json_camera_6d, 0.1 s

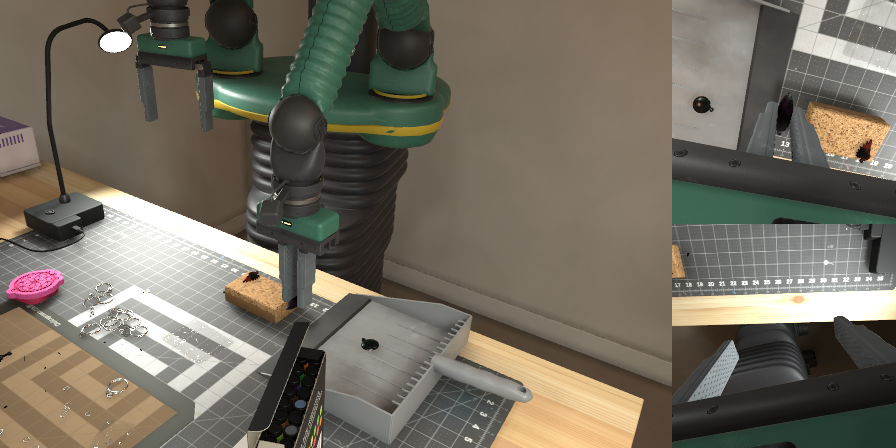R -285 -191 1024, -3 89 46, -92 -21 33, 110. L -58 105 839, -3 89 46, -83 -28 48, 17. Base. Camera 550, 4 -89 -46
{"right": {"position": [-0.285, -0.191, 1.024], "rotation": [-0.389, 0.411, -0.825, -0.921, -0.206, 0.331], "gripper": 0.110}, "left": {"position": [-0.058, 0.105, 0.839], "rotation": [-0.552, 0.368, -0.748, -0.833, -0.279, 0.477], "gripper": 0.017}, "base": [0.000, 0.000, 0.000]}

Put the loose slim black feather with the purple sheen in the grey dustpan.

{"right": {"position": [-0.285, -0.191, 1.024], "rotation": [-0.389, 0.410, -0.825, -0.921, -0.207, 0.331], "gripper": 0.110}, "left": {"position": [-0.024, 0.126, 0.808], "rotation": [-0.551, 0.366, -0.750, -0.834, -0.278, 0.477], "gripper": 0.014}, "base": [0.000, 0.000, 0.000]}
